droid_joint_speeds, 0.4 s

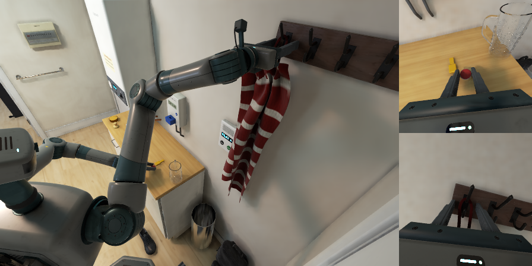R joints 123 -4 54 99 -47 -70 110, 500 -691 952, 70 -71 9, -72 -69 11, 64. L joints 72 19 -112 92 17 -28 -111, 666 -93 51, 47 -60 -64, -79 -62 0, 36. Torso joints 851. Camera -157 -482 1099, 77 6 -64, 10 -99 3

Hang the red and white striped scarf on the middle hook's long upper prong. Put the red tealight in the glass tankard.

[0.25, 0.08, -0.09, -0.52, -0.74, -0.28, 0.59, 0.58, 0.27, 0.23, -0.10, 0.30, 0.19, 0.09, -0.12, 0.78, -0.002]
